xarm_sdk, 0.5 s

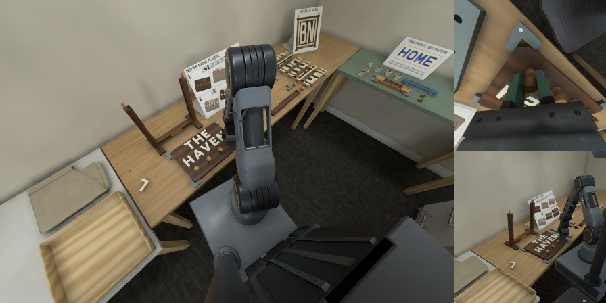R 383 -125 806, 0 0 -100, -89 46 0, 24. Base. Head -31 60. Camera -3 131 1497, 43 -26 -87, -52 -86 0
arm.set_servo_cartesian([383.4, -124.9, 806.5, -179.9, 0.0, -117.3])
arm.set_gripper_position(221)
base.move(0.0, 0.0, 0.0)
head.move(-31.2, 60.0)

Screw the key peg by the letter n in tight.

arm.set_servo_cartesian([383.8, -123.9, 806.4, -179.9, 0.0, -181.5])
arm.set_gripper_position(4)
base.move(-0.2, 0.0, 0.0)
